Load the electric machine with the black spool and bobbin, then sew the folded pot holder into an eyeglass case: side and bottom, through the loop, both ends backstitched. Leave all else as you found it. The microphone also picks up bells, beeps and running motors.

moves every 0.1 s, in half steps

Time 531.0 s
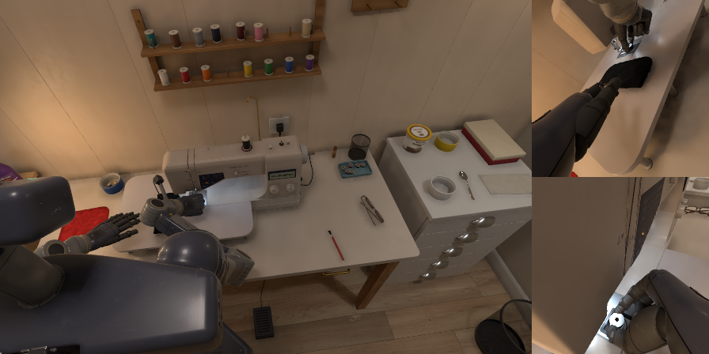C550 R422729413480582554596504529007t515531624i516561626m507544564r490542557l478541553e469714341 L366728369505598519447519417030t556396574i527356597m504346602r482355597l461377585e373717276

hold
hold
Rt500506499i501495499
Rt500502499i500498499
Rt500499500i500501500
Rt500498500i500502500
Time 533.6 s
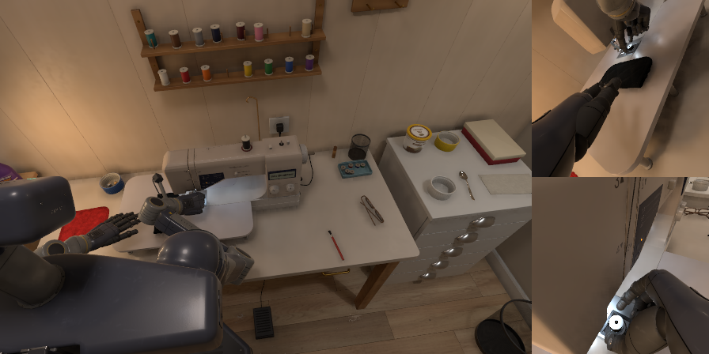C550 R422726413480582554596505529018t515523624i515570625m507543574r490540566l479539559e468714342 L366728369505598519447519417030t556396574i527356597m504346602r482355597l461377585e373717276

hold
R500496498
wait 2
Rt500503500i500498500
Rt500504500i500496500
Rt500504500
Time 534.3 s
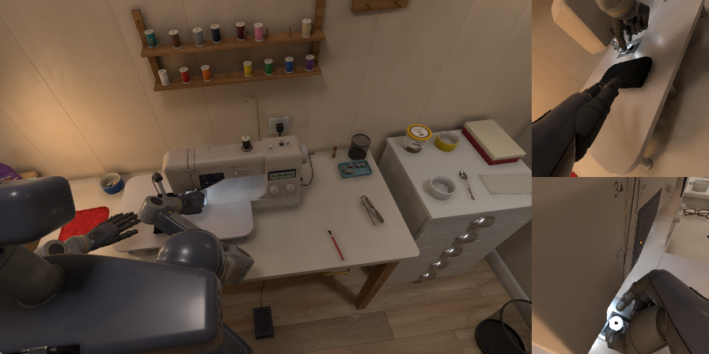C550 R422726413480582554596505529015t515526624i515568625m507543574r490540566l479539559e468713342 L366728369505598519447519417030t556396574i527356597m504346602r482355597l461377585e373717276

Rt500504500i500496500
Rt500503500i500496500
Rt500503500i500496500
Rt500503500i500496500
Rt500503500i500496500
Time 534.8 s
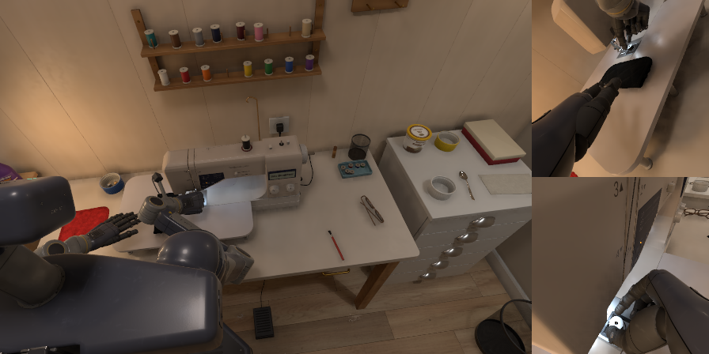C550 R422726413480582554596505529006t515531624i516562625m507543574r490540566l479539559e468713342 L366728369505598519447519417030t556396574i527356597m504346602r482355597l461377585e373717276

Rt500503500i500496500
Rt500504500i501495500
Ri501495500
Rt500504500i501495500
Rt500504500i500495500
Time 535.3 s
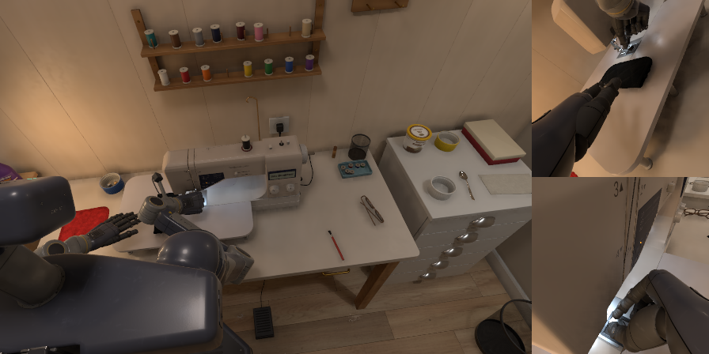C550 R422726413480582554596505529000t515536624i517555626m507543574r490540566l479539559e468713342 L366728369505598519447519417030t556396574i527356597m504346602r482355597l461377585e373717276

Rt500504500i500495500
Rt500504500
Rt499504500
Rt500502500
Rt500505498i501493498m500500499r500500499l500500499
Rt501507497i502491497m500500497r500500497l500500497
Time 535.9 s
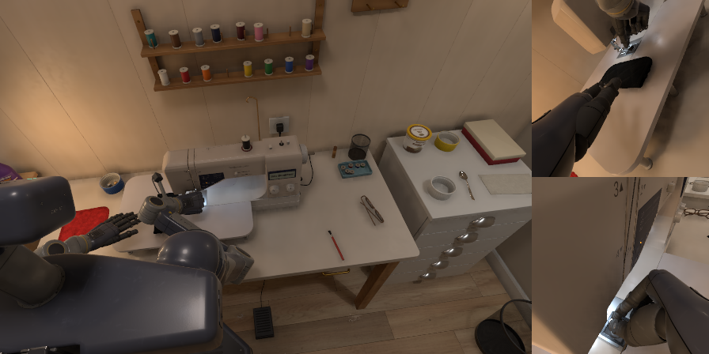C550 R422726413480582554596505529000t515540625i516552626m507543574r490540566l479539559e468713342 L366728369505598519447519417030t556396574i527356597m504346602r482355597l461377585e373717276

hold
Rt501507498m500500497r500500497l500500498
Rm500500497r500500497l501501498
R500502498m500500497l501501498
R500504498m500500497r500500497l500500498
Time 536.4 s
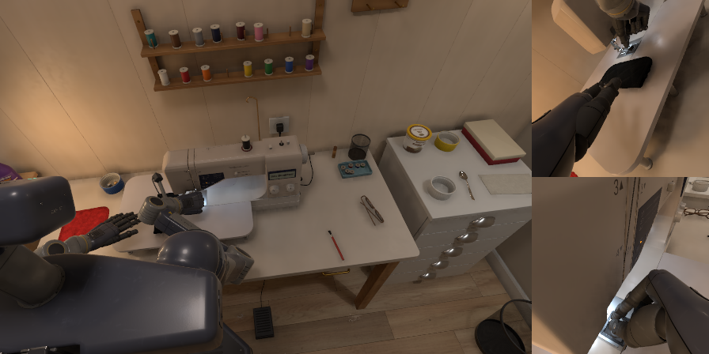C550 R422726413480582554596505529000t515540624i518550625m507543568r491540561l479540555e468713342 L366728369505598519447519417030t556396574i527356597m504346602r482355597l461377585e373717276

R500504498m500500497l500500498
R500504498r499501498
R500500498m500501498l500501498
Rr500501499
Rr500501499
Rr500501499
hold
Rr500501499
hold
